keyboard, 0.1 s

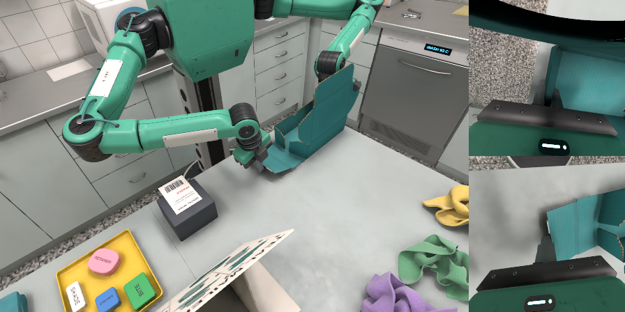R 19 597 577, 17 97 15, 74 -23 64, 0. L 285 603 815, 7 100 -6, -75 1 -66, 9. Camera 625, -7 68 73, 100 10 0

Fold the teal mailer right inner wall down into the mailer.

R> d3 r8 w2 L> x5
